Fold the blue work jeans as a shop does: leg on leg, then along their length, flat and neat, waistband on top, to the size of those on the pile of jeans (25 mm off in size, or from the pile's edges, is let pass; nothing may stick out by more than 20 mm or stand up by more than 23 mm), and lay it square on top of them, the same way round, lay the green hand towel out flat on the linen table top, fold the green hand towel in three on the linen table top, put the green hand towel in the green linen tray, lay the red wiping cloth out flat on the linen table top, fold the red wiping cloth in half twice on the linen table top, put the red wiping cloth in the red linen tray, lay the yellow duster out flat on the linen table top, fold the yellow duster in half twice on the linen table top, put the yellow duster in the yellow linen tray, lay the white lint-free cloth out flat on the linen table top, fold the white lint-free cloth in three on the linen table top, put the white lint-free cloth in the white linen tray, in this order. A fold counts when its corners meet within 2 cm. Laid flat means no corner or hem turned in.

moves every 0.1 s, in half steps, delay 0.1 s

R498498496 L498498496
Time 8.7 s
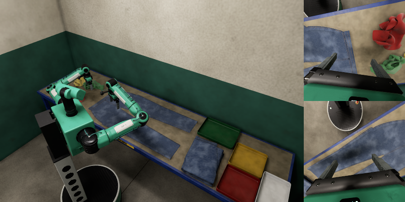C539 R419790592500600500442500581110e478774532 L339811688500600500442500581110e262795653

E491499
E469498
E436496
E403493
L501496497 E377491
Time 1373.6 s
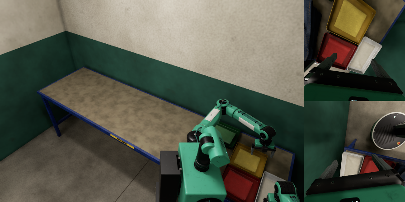C539 R668800376513599496403513522109e647758287 L686800468513599496594486470110e632759550

hold
hold
hold
hold
hold
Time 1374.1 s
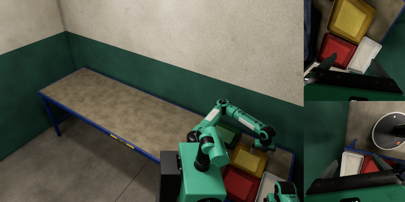C539 R668800376513599496403513522109e647758287 L686800468513599496594486470110e632759550

done
